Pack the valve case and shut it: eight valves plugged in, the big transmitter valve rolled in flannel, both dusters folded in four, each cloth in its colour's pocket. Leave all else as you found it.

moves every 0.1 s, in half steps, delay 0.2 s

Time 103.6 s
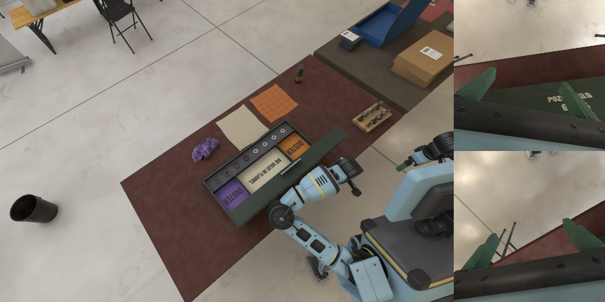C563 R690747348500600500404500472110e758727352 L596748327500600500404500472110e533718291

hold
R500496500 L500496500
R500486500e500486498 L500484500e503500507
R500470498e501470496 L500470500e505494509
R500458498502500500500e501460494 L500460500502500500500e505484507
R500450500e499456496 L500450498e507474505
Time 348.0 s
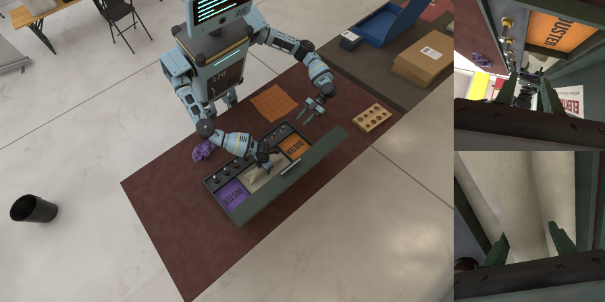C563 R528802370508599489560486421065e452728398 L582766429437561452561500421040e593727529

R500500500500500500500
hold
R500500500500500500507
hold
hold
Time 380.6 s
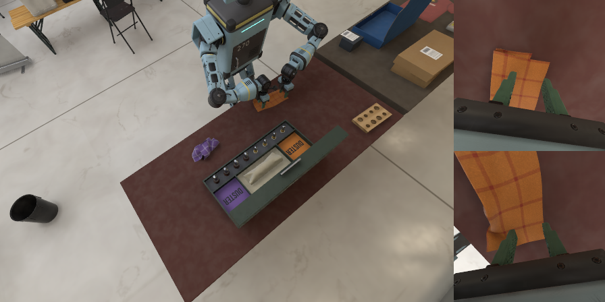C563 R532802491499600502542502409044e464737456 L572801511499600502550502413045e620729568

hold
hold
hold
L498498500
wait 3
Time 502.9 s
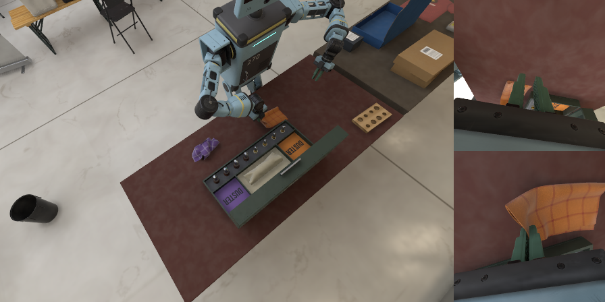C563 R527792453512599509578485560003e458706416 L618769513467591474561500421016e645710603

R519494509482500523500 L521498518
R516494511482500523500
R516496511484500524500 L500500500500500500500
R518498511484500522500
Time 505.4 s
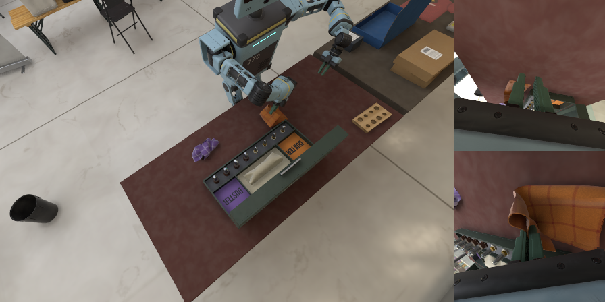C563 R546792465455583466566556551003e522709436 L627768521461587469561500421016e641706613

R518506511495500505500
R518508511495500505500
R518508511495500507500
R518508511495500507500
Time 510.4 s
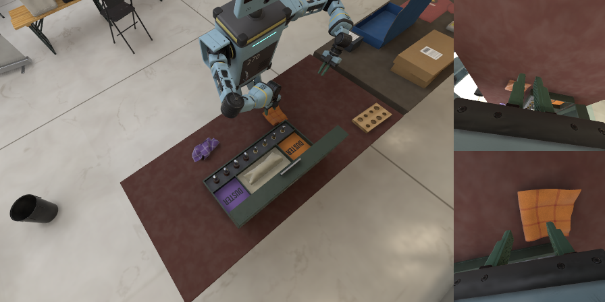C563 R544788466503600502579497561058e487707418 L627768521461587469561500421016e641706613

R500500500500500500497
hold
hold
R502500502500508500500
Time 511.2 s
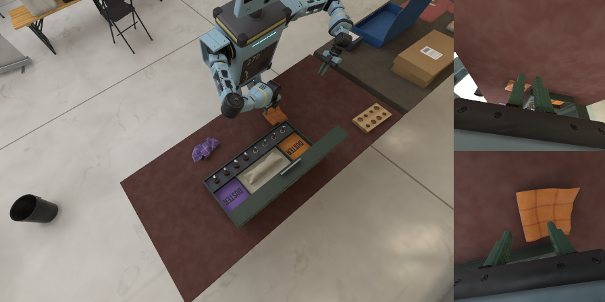C563 R544788466503600502583497556060e487708418 L627768521461587469561500421016e641706613

R503502515500538502495
R503502515500538500500
R504502513500538500500
R504502513500538502500e513506504
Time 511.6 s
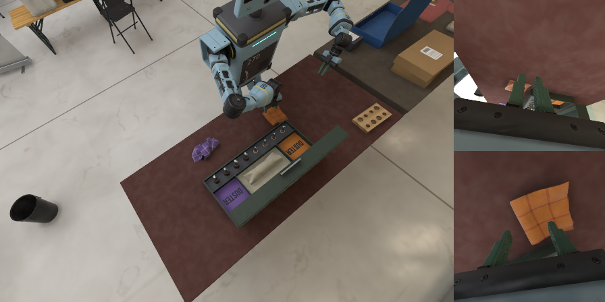C563 R545788469501600501595498532058e490710419 L627768521461587469561500421016e641706613

R504502513500538502500
R504502513500536502500
R503504515500536502503
R504504513500538502500
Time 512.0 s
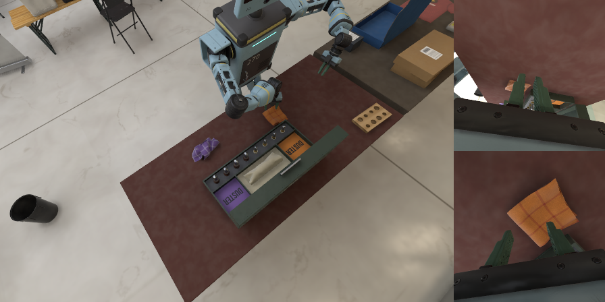C563 R546788472501600500600499503058e492712420 L627768521461587469561500421016e641706613

R504504513500538500496
R503504515500538500500
R503504515500536500500
R504508513500536500500
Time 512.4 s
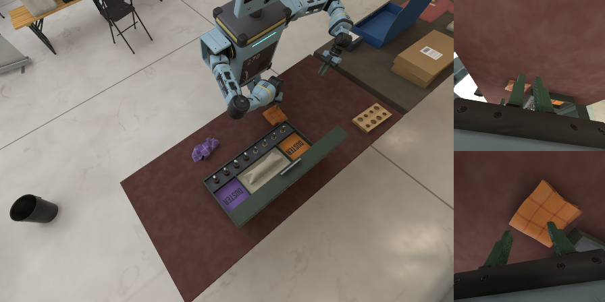C563 R546789475500600500597500475056e494716421 L627768521461587469561500421016e641706613

R504510513500538500500
R504510513500538500500
R504510513500536500503
R504512511498536500500
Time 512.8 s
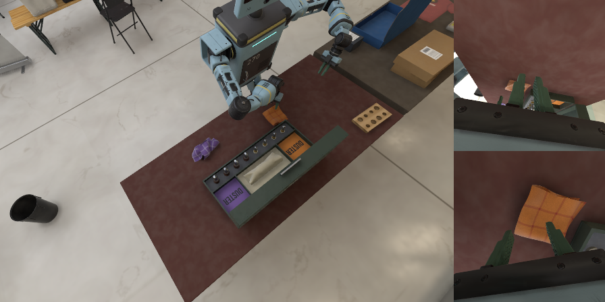C563 R547791478500600500586500449056e496720423 L627768521461587469561500421016e641706613

R504512511498536500495
R504510511500530500500
R503506507500522500500e505506505
R502504502
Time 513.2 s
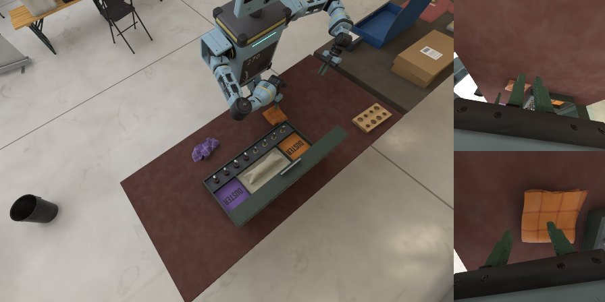C563 R548793481500600500569500427055e497725425 L627768521461587469561500421016e641706613

hold
hold
hold
hold
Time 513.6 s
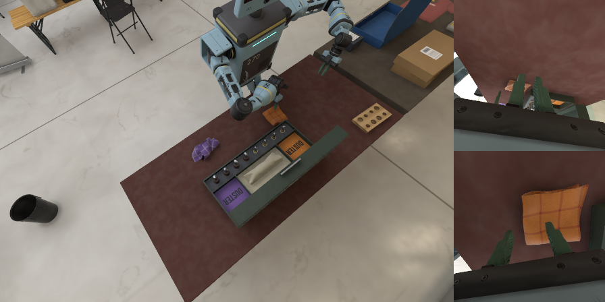C563 R549794482500600500561500421054e498726425 L627768521461587469561500421016e641705613

hold
R500506502500504500503
R500514502498508498497
R500524502494512497500
R500530502493516495500
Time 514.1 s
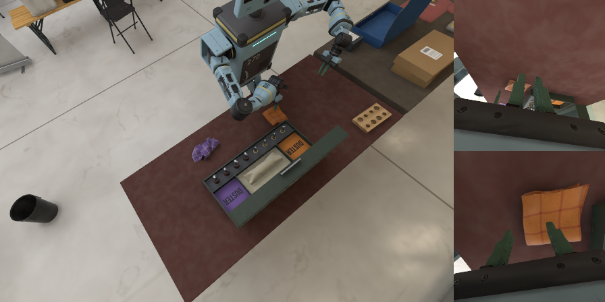C563 R548795482500600500560500420056e498726425 L627768521461587469561500421016e641705613

R500530502495514495500
R500526500496512497500
R500522500
R500518502498502500503
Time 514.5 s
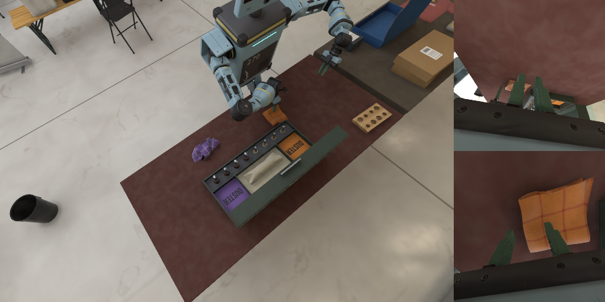C563 R548801482503600495551495414051e498730427 L627768521461587469561500421016e641706613

R500518500
R500516500
R500514500500500500496
R500510500
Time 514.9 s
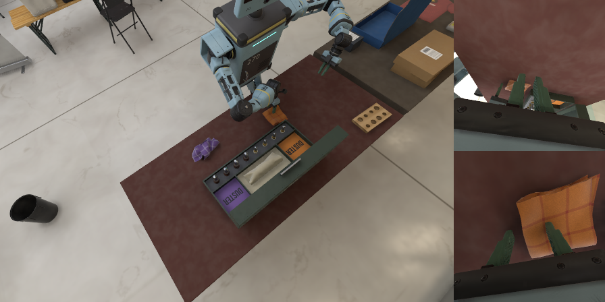C563 R548805482503600494549494413054e498733428 L627768521461587469561500421016e641705613

R500506500
R500504500500500500495
R500504498
R501502496500500500495
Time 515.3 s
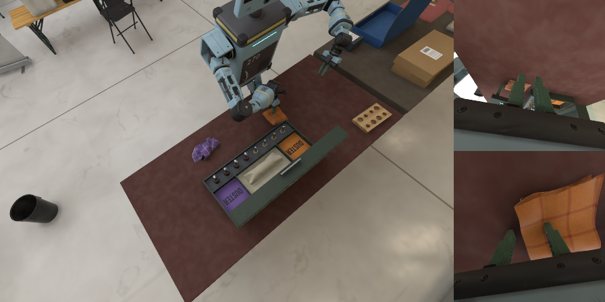C563 R548807482503600494549493413046e498734429 L627768521461587469561500421016e641705613

R503502496498500498500
R503502496498500498494
R503500494498500500500
R503500494498500500495
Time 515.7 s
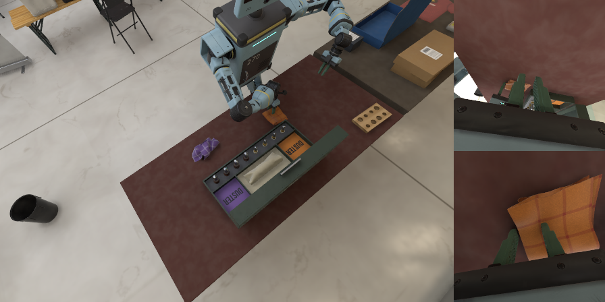C563 R549807481504600493549492413035e497734429 L627768521461587469561500421016e641705613

R503500494
R503502494496500497495
R503502492
R503502494496500499495
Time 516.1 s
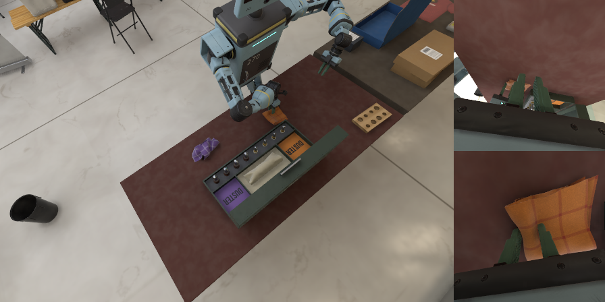C563 R549807480505600492549491413025e497734429 L627768521461587469561500421016e641706613

R503502492494500497500
R503502494494500497494
R503502492
R503502492500500500494
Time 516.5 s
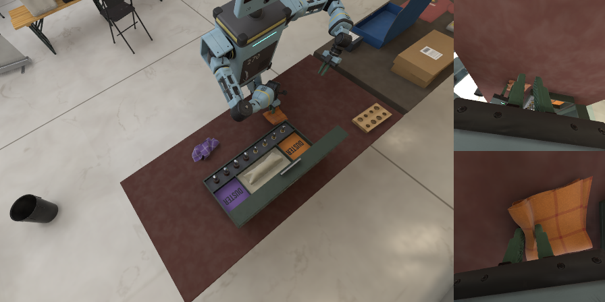C563 R550807479507599488549487414016e498734429 L627768521461587469561500421016e641705613

R503502492
R503502492500500500496
R503502492
R503502492
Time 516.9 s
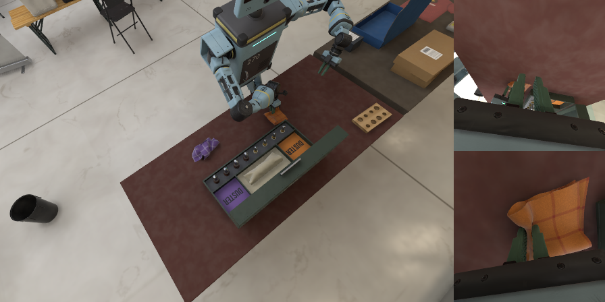C563 R550807478507599488549486414009e498733429 L627768521461587469561500421016e641705613

R506500491
hold
R503502494
hold
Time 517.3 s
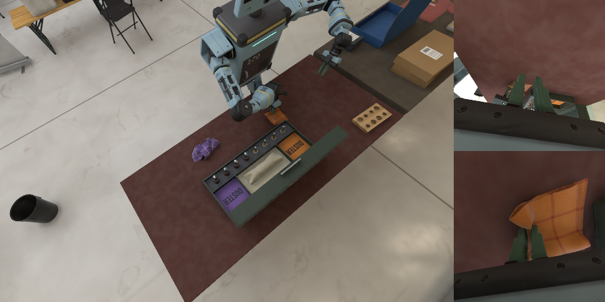C563 R551807477507599488549486414008e498733428 L627768521461587469561500421016e641706613

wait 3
R500498498
R500496498
R502492498
R502488498
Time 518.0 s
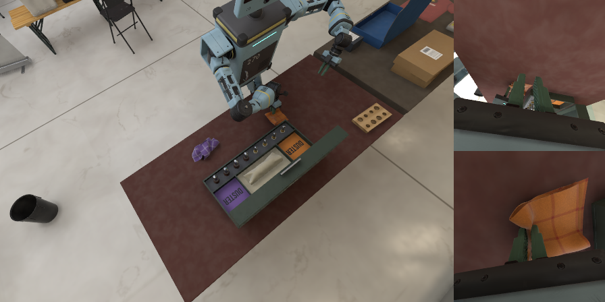C563 R551807477507599488549486414008e497733428 L627768521461587469561500421016e641705613

R502482498
R501478496
R503474496
R505474495
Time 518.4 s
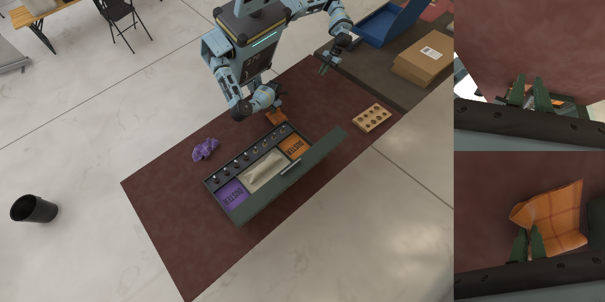C563 R552804476507599488549486414007e498731428 L627768521461587469561500421016e641705613

R505474495
R503474494e505478493
R503478494
R503486496
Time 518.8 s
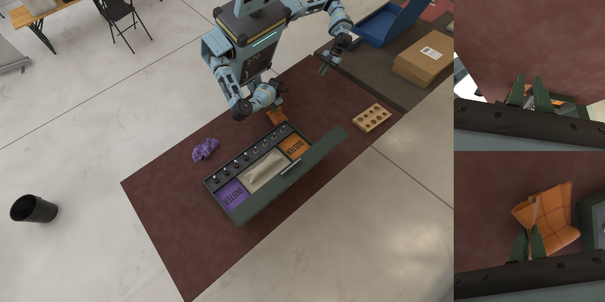C563 R552799475507599488549486414007e498728426 L627768521461587469561500421016e641705613

R502494498
hold
hold
R500490500
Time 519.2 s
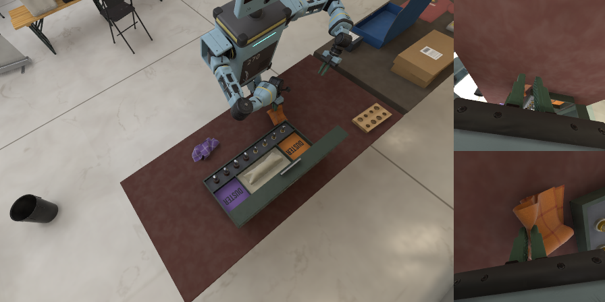C563 R553795475507599488549486414007e498725425 L627768521461587469561500421016e641706613

R502480498
R505472495500498500500
R507466493500496500500
R510462492500496500500
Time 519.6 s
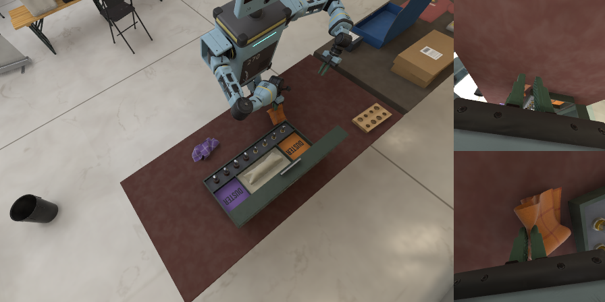C563 R553793475507599488549486414007e499724425 L627768521461587469561500421016e641706613

R512462490
R512464490500498500500
R514464488500496500500
R514464488
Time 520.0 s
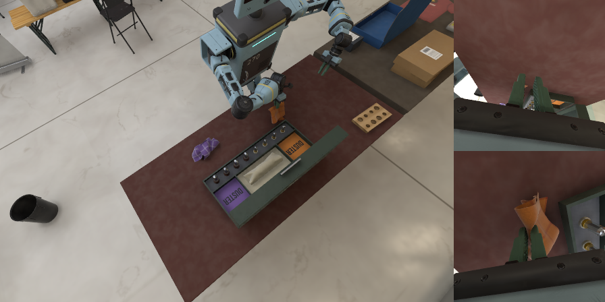C563 R555785473507599488551486415007e499720424 L627768521461587469561500421016e641706613

R516464489500496500500
R520462487500488500500
R527460484500478500500
R531458483500474500500
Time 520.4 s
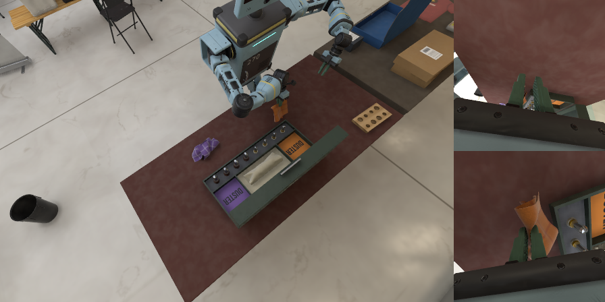C563 R558777470508599488553486416007e500715423 L627768521461587469561500421016e641706613

R535456484500474500500
R537460484500474500500
R540460483500476500500
R540462481500476500500
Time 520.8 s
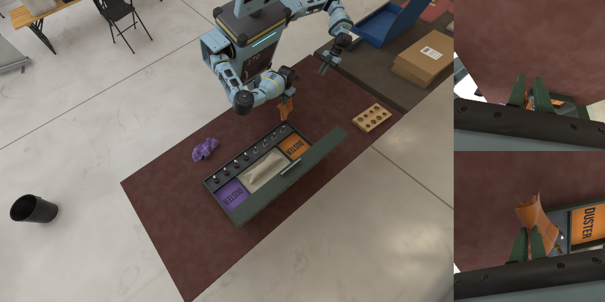C563 R565768467509599490567486427007e501708423 L627768521461587469561500421016e641706613

R540462479500474500500
R539470476500472500500
R537476472500472500500
R531486471500472500500
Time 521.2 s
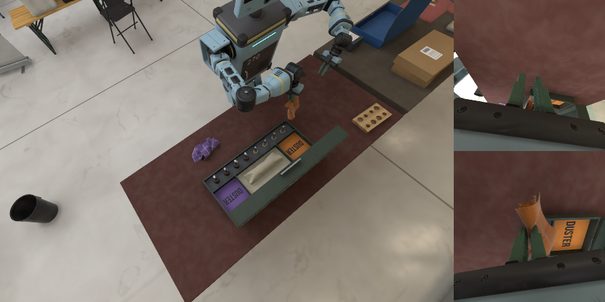C563 R574760463511599492580486441007e504703423 L627768521461587469561500421016e641706613

R526492470500472500500
R522496467500470500500
R522496467498470498500
R522498465498472498500
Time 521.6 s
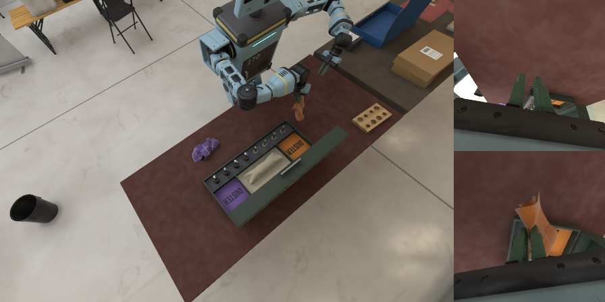C563 R581756456512599495592487462007e505701424 L627768521461587469561500421016e641706613

R520498465500472500500
R518498467500472500500
R518498467500472500500
R518498467500472500500
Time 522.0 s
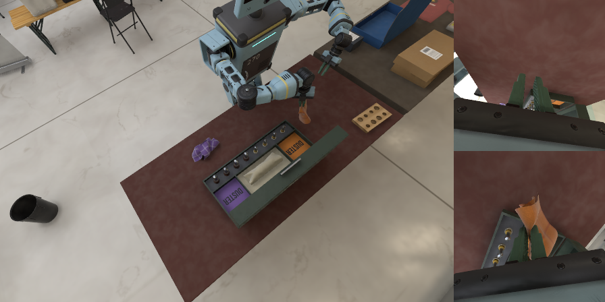C563 R585756449514599497597486480007e505701424 L627768521461587469561500421016e641706613

R516498466500470500500
R514500466500470500500
R512500466500472500500
R512500468498472500500
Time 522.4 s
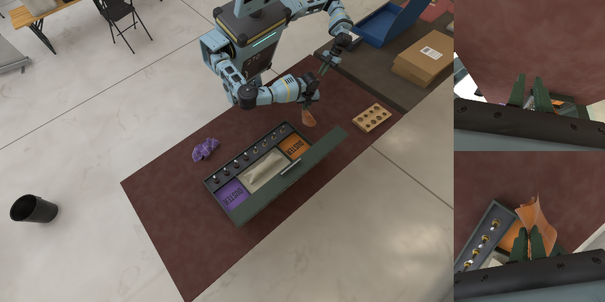C563 R590755441514599501599486504007e507702425 L627768521461587469561500421016e641706613

R509500469498472500500
R506500465500474498500
R501502460500476498500
R495504457500478498500
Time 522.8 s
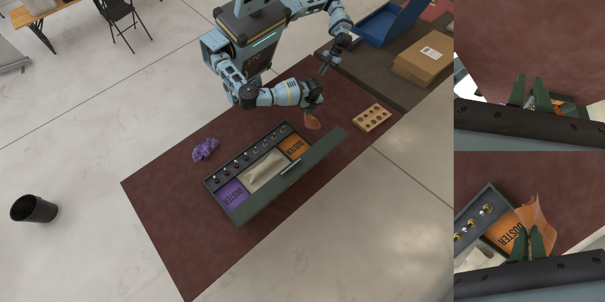C563 R592755435513599503596486523007e508702425 L627768521461587469561500421016e641706613

R491506458500480498500
R487508459500484498500
R485508459500484500500
R483510460500484500500
